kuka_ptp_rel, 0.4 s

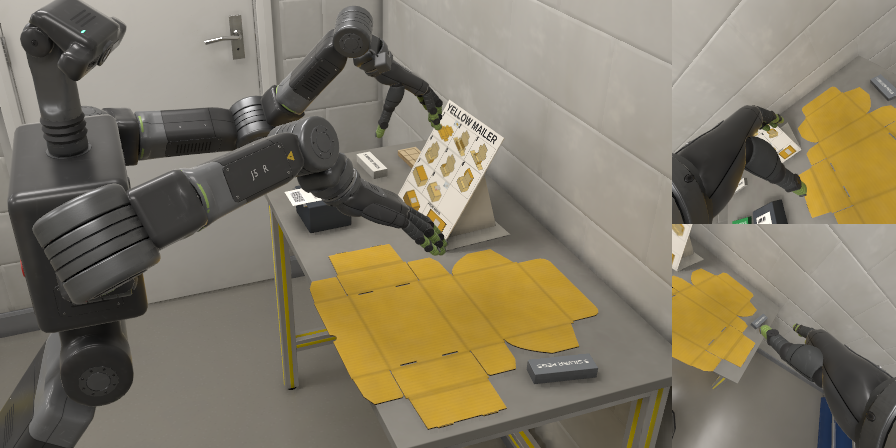R joints 0 124 19 122 103 -57 45, 397 -311 1191, 0 0 -100, 100 0 0, 50, tips 77 75 92, 25 138 103, 4 142 112, -16 131 110, -34 114 95. L joints 81 7 -33 73 28 -107 30, 610 99 1186, 0 0 -100, -100 0 0, 96, tips 15 12 123, 21 -106 124, 4 -106 125, -13 -107 122, -28 -104 102. Torso joints 329. Base. Camera 79 -1186 1802, 24 82 -51, 95 -30 -3

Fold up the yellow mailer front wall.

R: GRIP(28.4)
R: SET_thumb({thumb_x -4.1, thumb_y 3.7, thumb_z -1.5})
R: SET_index({index_x 0.0, index_y -1.8, index_z 1.3})
R: SET_middle({middle_x -0.3, middle_y 5.8, middle_z -6.1})
R: SET_ring({ring_x -0.6, ring_y 6.1, ring_z -6.2})
R: SET_little({little_x -1.4, little_y 1.7, little_z -2.2})
